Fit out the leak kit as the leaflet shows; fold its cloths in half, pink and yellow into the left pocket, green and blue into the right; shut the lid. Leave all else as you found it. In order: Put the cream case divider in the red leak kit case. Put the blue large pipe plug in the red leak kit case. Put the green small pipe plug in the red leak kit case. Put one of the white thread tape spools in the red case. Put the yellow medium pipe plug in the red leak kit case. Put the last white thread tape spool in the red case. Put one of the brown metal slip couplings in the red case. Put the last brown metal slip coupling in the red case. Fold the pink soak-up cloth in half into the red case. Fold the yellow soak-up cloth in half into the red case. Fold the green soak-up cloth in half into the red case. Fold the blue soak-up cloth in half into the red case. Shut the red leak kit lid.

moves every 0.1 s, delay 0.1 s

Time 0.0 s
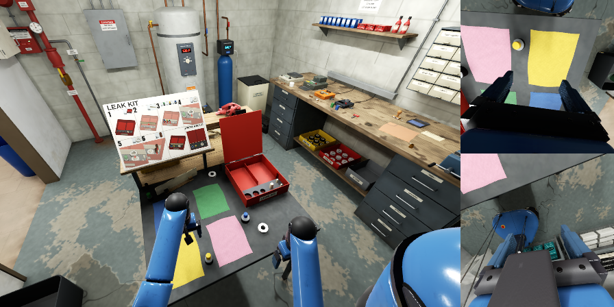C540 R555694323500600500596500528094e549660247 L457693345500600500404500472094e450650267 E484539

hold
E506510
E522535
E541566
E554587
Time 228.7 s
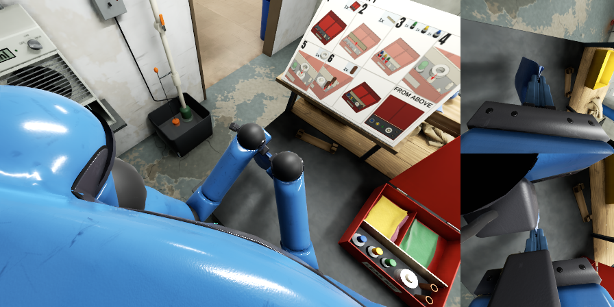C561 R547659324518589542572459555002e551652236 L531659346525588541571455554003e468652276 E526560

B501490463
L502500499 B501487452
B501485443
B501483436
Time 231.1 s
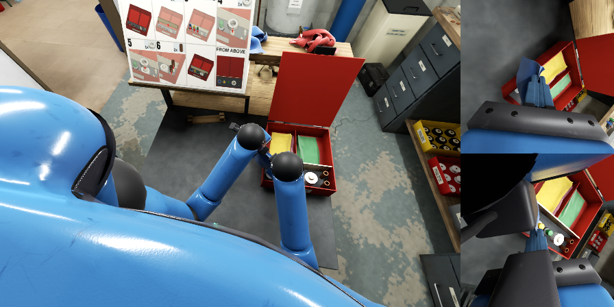C560 R547659324518589542572459556002e551652236 L530659346525588541571455554003e468652277 E526560

hold
hold
R505499503501505505500 L510499506502505502500
R511499506502509509500 L520498513505509503500
R516498508502511510500 L526498516505511503500
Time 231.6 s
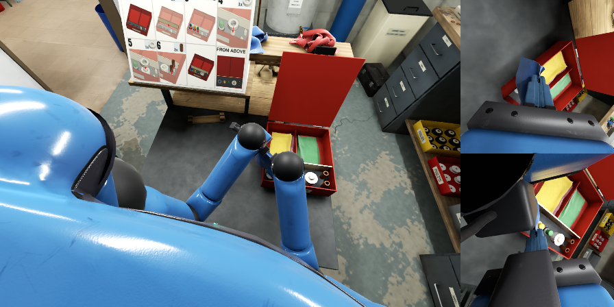C560 R547658325517589542575461553002e552652236 L532659348525588541573455551003e470652278 E526560

R518498508502513510500 L529498517505512503500
R519498509501514510500 L532498517504513501500
R520498510500514509500 L534499516503514500500
R522498512499514508500 L535499517502514499500
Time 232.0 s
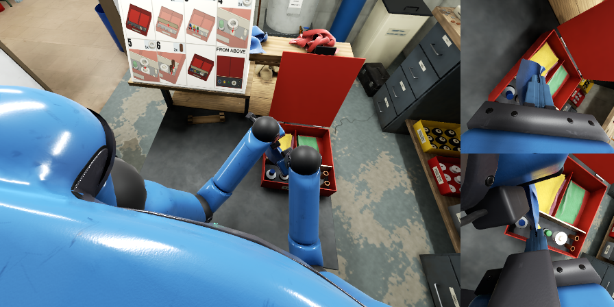C560 R555658328511590542589472537002e553651239 L545658354530586542582455534003e477650284 E526560

R523500513498515507500 L535499516501514499500
R523501513498515507500 L536498516501515498500
R524501513498515507500 L539498516501515497500
R526500513498514507500 L540499515501514496500
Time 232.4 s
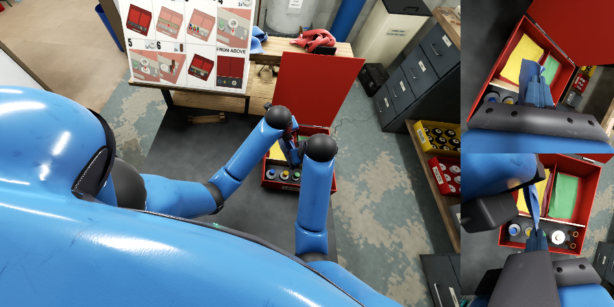C560 R565658334509592537597484516002e556649247 L561658362539585536587453515003e486645292 E526560

R528500513499513506500 L541499514500513496500
R531500512499511503500 L541499513500511496500
R532500511499509501500 L540499511500509496500
R531501510498507499500 L537500509499508496500
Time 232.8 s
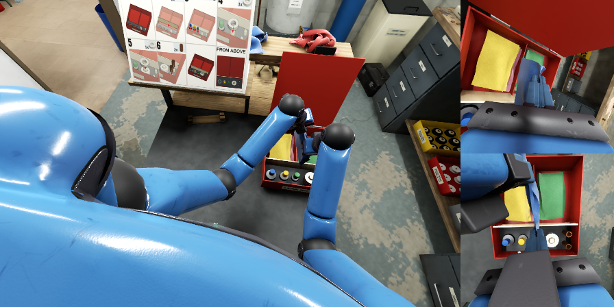C560 R577658340508594533600493497002e561646254 L579657368550582527586449498003e495638301 E526560

R529501508497506498500 L534500508499507496500
R526500507497505498500 L531499507498505497500
R523500507497504498500 L528499505498504497500
R522500505496503498500 L525500504498504497500
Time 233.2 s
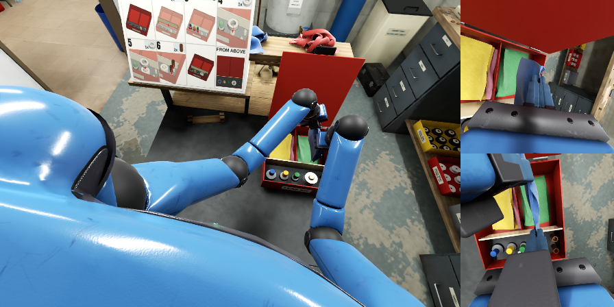C560 R590659344512595529599491488002e566643260 L594658372556581520583445490003e504629308 E526560

R520500504497502498500 L522501504498504498500
R518500503497502498500 L519501504498503498500
R516500502497502497500 L516501502
R509500501 L509500501500501499500
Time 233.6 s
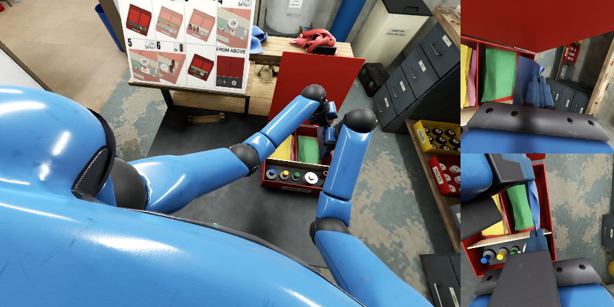C560 R599659346516596523598488485002e569640265 L604658374560579514580442487003e510621313 E526560

hold
R500499500
hold
hold
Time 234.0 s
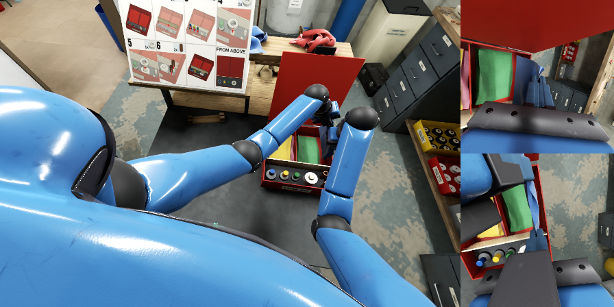C560 R602659346518596522598486485002e570639266 L607658374560579513580441487003e511619314 E526560

hold
hold
hold
hold
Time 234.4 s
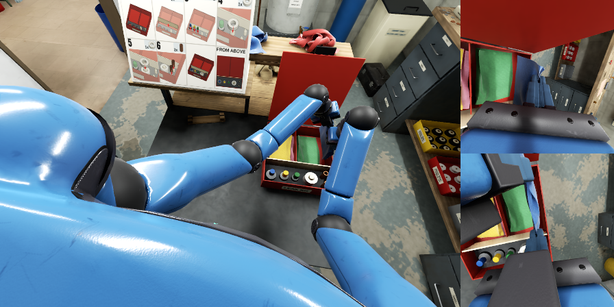C560 R602659347518596522598486485002e570639266 L607658374560579513580441487003e511619313 E526560

hold
R505506498499500498500 L505507499499500498500
R511514497499500496500 L510515498499500497500
R512518497499501496500 L511518498499500497500
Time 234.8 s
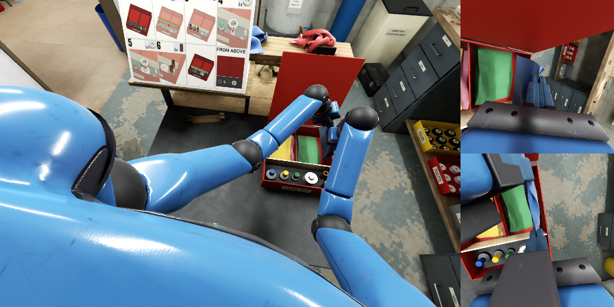C560 R603660346519596521598484485002e570639266 L608659374561578513579440487003e512619314 E526560

R510518498499500496500 L510518498499500497500
R507519498499500496500 L508519499500500497500
R505519498500500497500 L505519499
R504518499 L503517500500500498500
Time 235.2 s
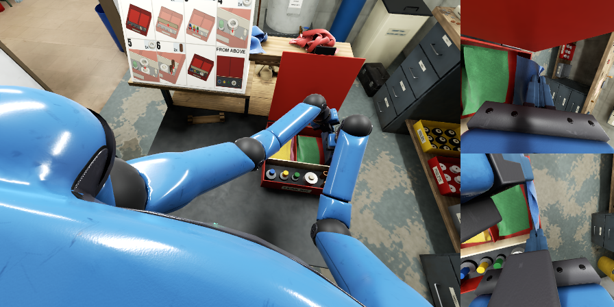C560 R607669345524595519596478485002e569641263 L612668373564576512577437488003e513617314 E526560

R502516500501500498500 L502515500
R498513501500500498500 L498513501501500499500
R494509501500500498500 L494509501501499500500
R490505501500500498500 L489505502501499500500
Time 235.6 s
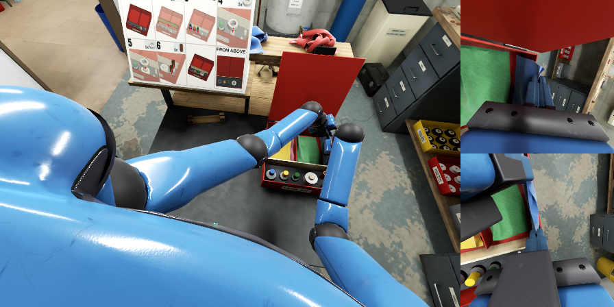C560 R608676345527594520596476485002e568642261 L613675373566574512575435488003e514615315 E526560

R486503502500500498500 L486502501
R484503502 L485502502501500500500
R484504502500500499500 L486503503501500501500
R484505503500500498500 L486505503501499502500
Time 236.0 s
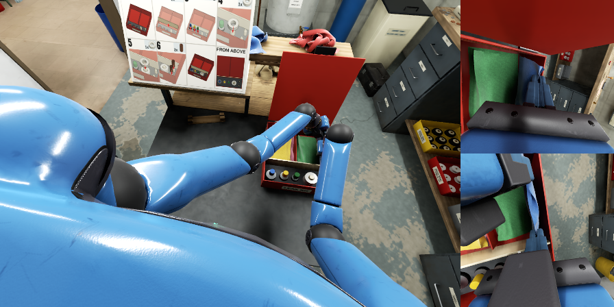C560 R602678346529594520595473485002e566643260 L607677374566574514575436488003e510621313 E526560

R484506503 L485507502
R485508502500500498500 L485508502501499501500
R486509502 L485510502502499501500
R487510503501500498500 L486511503
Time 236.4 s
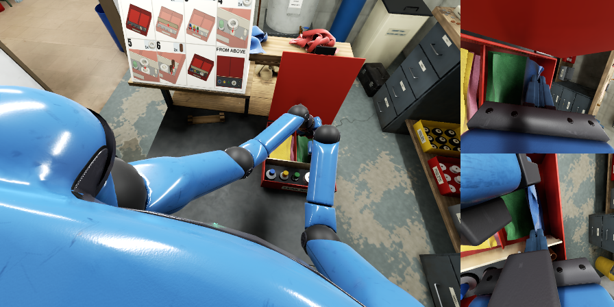C560 R595681347532593520595471485002e562644259 L601680375564576515577438488003e505626311 E526560

R488511502 L488512503501500501500
R489513501 L489513502501500502500
R490514501500500499500 L489515501501499502500
R491514502 L490515502501499502500
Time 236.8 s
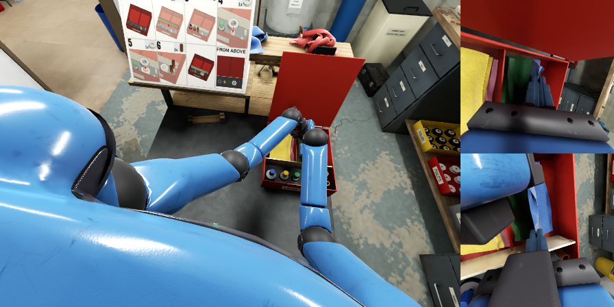C560 R590686349533592520594469485002e560644258 L595685376562576517578439487003e502629311 E526560

R491514502 L492514502
R492513502501499502500 L493513501501500502500
R494510500501499504500 L494512501
R497505499501500503500
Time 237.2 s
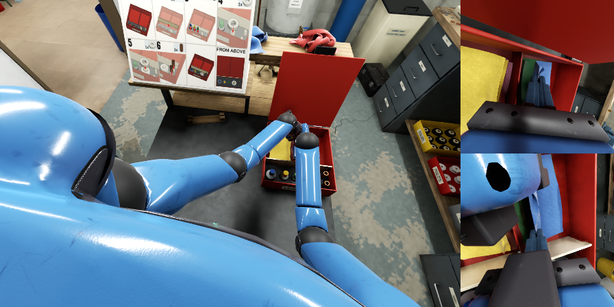C560 R586693349533592521594470485002e559645258 L591692377560578519580442487003e501630310 E526560

L499501500
R500500500
hold
R500499500500500500514 L500500500500500500514
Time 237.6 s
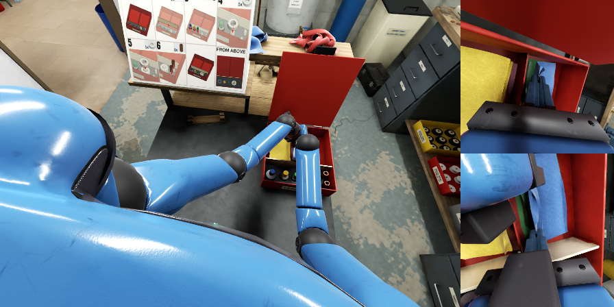C560 R586694349531593522595472485002e559645257 L590693377559578519580442487003e501630310 E526560

R500499500500500500512 L500500500500500501511
R499499500 L499499500
R495495500 L494495501
R490490500 L490491502
R487483499500500503500 L486486502499500502500
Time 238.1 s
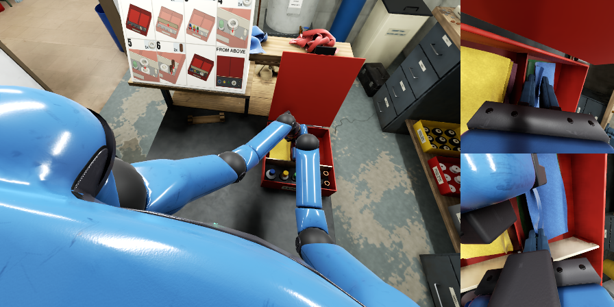C560 R584693350530593522595472485013e559645258 L590692377559579519581443487016e500630310 E526560

R485476499500500506500 L486477503499501504500
R485468499500501510500 L486468503499502507500
R486466498500501513500 L486466502499501510500
R493478498500500509500 L492478501500500507500
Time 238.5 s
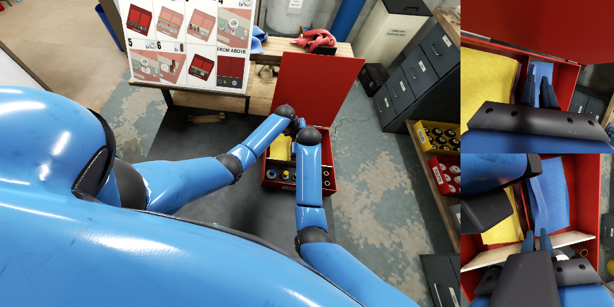C560 R579683349522595522597481485014e559644259 L584683378554582517584447487014e498632310 E526560

R499492499500500504500 L498493500
R500499500
hold
hold
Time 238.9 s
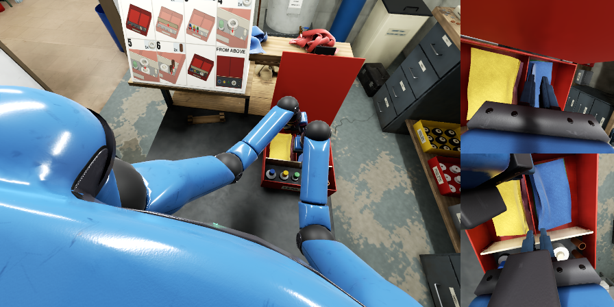C560 R576677349514597522598489484014e559644260 L581677379549585517587453487014e498631310 E526560

L500499500
R501495498502498500500 L497497499
R503487496504495500500 L491495496500498501500
R504478494507492500518 L484493494499496502500
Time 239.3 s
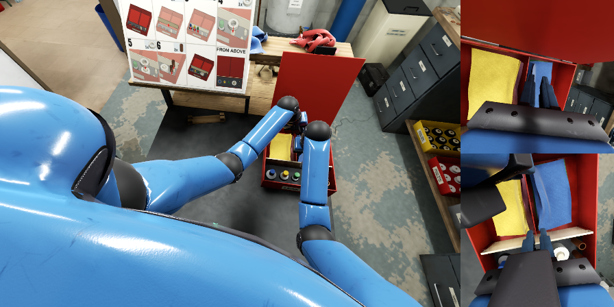C561 R577676348514596523598490485014e560644259 L581677379549585517587453487014e498632310 E526560

R504472493510490500500 L479490492499495503500
R504469495511488499527 L475488490499495503512
R503469498511487497500 L474489489499494503500
R501471501509487495500 L473492489499494503500
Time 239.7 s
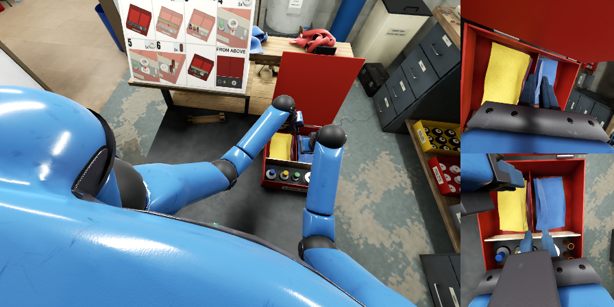C560 R579665346510592538599490499029e561646254 L572673376545587519589456493014e493636306 E526560

R500473503507487492500 L472495489499494503500
R500474506506487490509 L472498488498493503510
R500475507506488490500 L473500487498492502500
R500476508506488490500 L473501487498491502500
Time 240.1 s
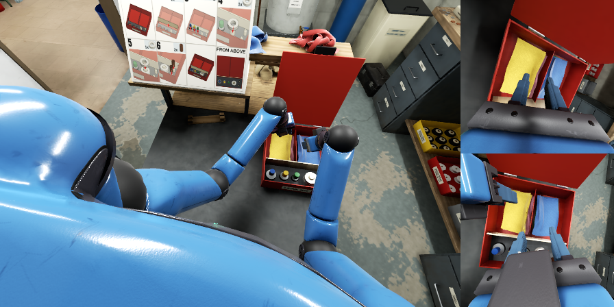C560 R579653347511586551596478517050e561647252 L560670370539589522591459503036e487642300 E526560

R500476510506487489500 L473501486498491502500
R500476512506487489508 L475501485498491502510
R501476513506487490500 L476502484498491502500
R501475515506487490500 L476502484497491502500
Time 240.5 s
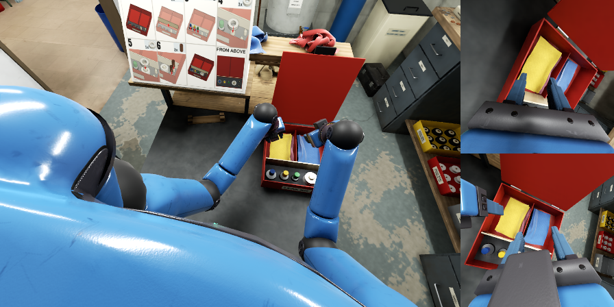C560 R579642352513579560586461532058e561646255 L548671364534591525591462517046e481646293 E526560

R500473515506488490500 L475502485497492503500
R499469516505488490500 L474502485498492503510
R499467516502487489500 L474502484498491502500
R501464517499487489500 L474501485498491502500
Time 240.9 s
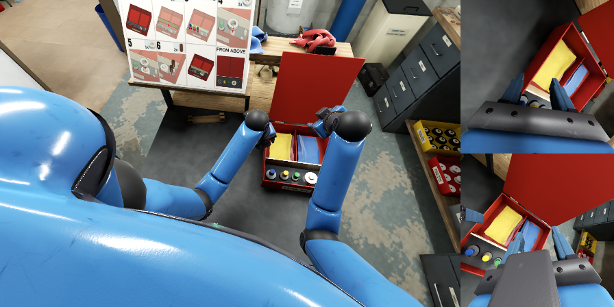C560 R579630358512571569571445544058e562643261 L537671357527593526589466530056e475650287 E526560

R502460519497488489500 L474501486498491502500
R502458522496488489500 L474502488498491502500
R501457524496488489500 L473502488497491501500
R500459527497488489500 L473502488497491501500
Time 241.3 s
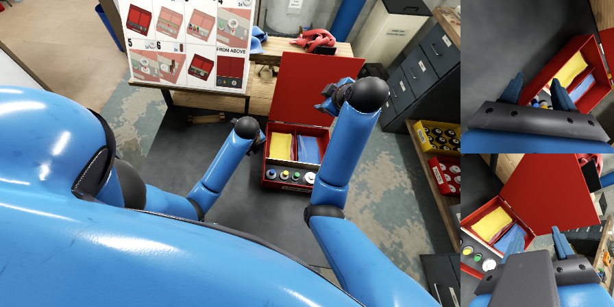C560 R580613367511572569551437558058e565632277 L526672351521594526585469543056e468652280 E526560

R501463530497488489500 L472502488497491501500
R503472534495489489500 L472502489497491500500
R505482538494489491500 L472503489497491500500
R506491542494491493500 L472503489497491501500
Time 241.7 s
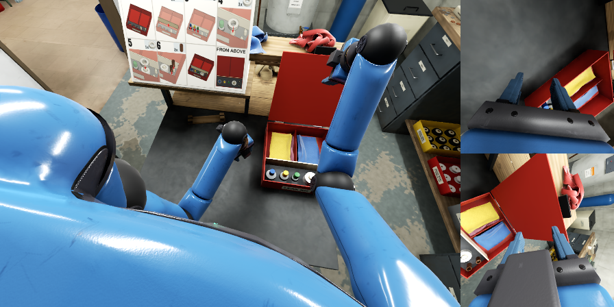C560 R581597381511575566528434570058e567615293 L513673346517595525578471556056e463653273 E526560

R507496545493493495500 L471504490497491501500
R507498540493495497506 L475503493498492501504
R506499530495497498500 L482502495498494501500
R504500518 L489501497499496501500
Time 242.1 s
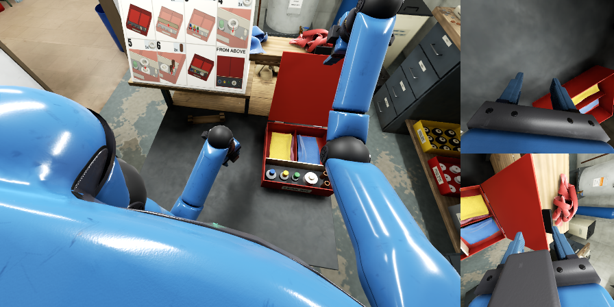C560 R584595399510581558514441580058e568596303 L501674342513596523570474567056e458653266 E526560

R502500507500500500500
R501500501
hold
hold
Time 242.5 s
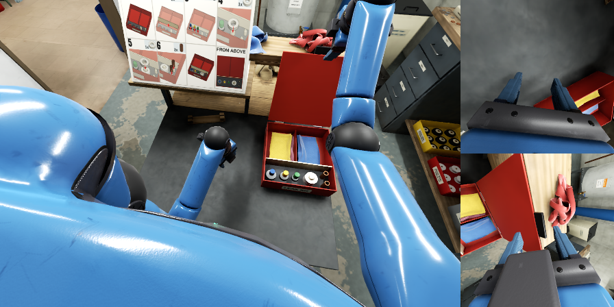C560 R585594404510582556513443581064e569590305 L498675341512597523567475570060e457653265 E526560

hold
hold
R501506504
R502513509500500500490
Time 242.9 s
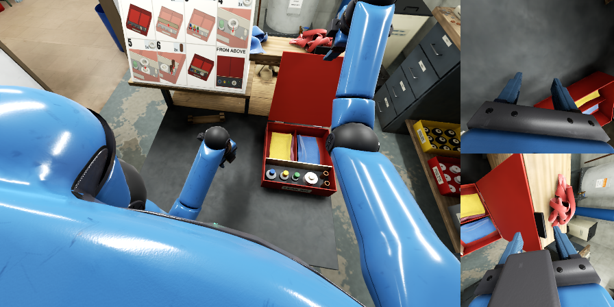C560 R585595404510582557513443581064e569590305 L498675341512597523568476570060e457653265 E526560

R502518512
R502519513500500500481
R502518512
R502514510
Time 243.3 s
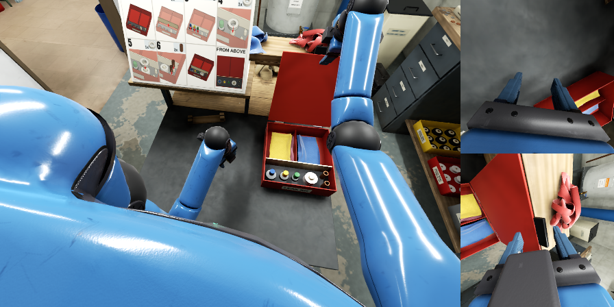C560 R586603410509582556513443581056e569589305 L498675341512597523568476570060e457653265 E526560

R502510507
R501507505
hold
R500501501
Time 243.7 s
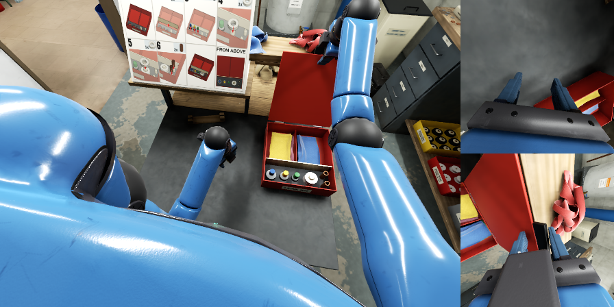C560 R587607413510582556513443581046e569587306 L498675341512597523568476570060e457653265 E526560

hold
hold
R500500499
R499499497
R499498495
